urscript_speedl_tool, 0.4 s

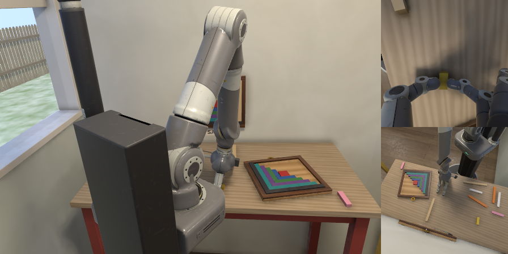R 77 710 999, -11 99 12, 30 -8 95, 12, tips 0 -21 158, 30 122 160, 0 15 160, -30 119 162. Base. Camera 1573, -3 40 92, 100 6 0

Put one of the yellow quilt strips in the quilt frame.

speedl(in_tool([0.007, 0.003, -0.051, 0.00, 0.00, 0.00]), a=5)
rq_move(255)
set_thumb([0.000, 0.005, 0.001])
set_index([0.000, -0.012, 0.008])
set_middle([0.000, -0.003, 0.001])
set_ring([0.000, -0.010, 0.010])
set_base([0.000, 0.000, 0.000])
